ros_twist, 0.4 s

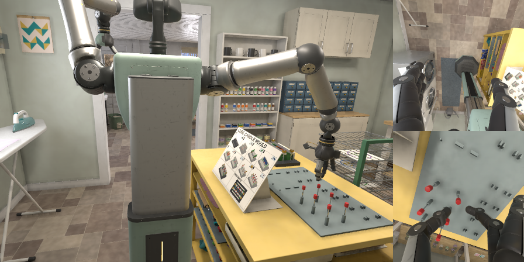R -69 -725 980, 0 -1 -100, 51 -86 1, 28, tips 0 -24 145, 23 101 130, 0 21 147, -23 99 132. L 504 223 1438, 0 0 -100, 0 -100 0, 126, tips 0 76 145, 23 -74 147, 0 -74 147, -23 -74 147. Base. Camera -876 39 1432, 94 -22 -26, -22 -98 3

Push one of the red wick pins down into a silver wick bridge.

right_twist: {linear: {x: 0.001, y: 0.000, z: -0.061}, angular: {x: 0.00, y: 0.00, z: 0.00}}
right_gripper: {position: 0.027}
right_thumb: {thumb_x: 0.000, thumb_y: 0.000, thumb_z: 0.000}
right_index: {index_x: 0.000, index_y: 0.000, index_z: 0.000}
right_middle: {middle_x: 0.000, middle_y: 0.000, middle_z: 0.000}
right_ring: {ring_x: 0.000, ring_y: 0.000, ring_z: 0.000}
left_twist: {linear: {x: 0.000, y: 0.001, z: 0.000}, angular: {x: 0.00, y: 0.00, z: 0.00}}
left_gripper: {position: 0.126}
left_thumb: {thumb_x: 0.000, thumb_y: 0.000, thumb_z: 0.000}
left_index: {index_x: 0.000, index_y: 0.000, index_z: 0.000}
left_middle: {middle_x: 0.000, middle_y: 0.000, middle_z: 0.000}
left_ring: {ring_x: 0.000, ring_y: 0.000, ring_z: 0.000}
cmd_vel: {linear: {x: 0.000, y: 0.000}, angular: {z: 0.000}}
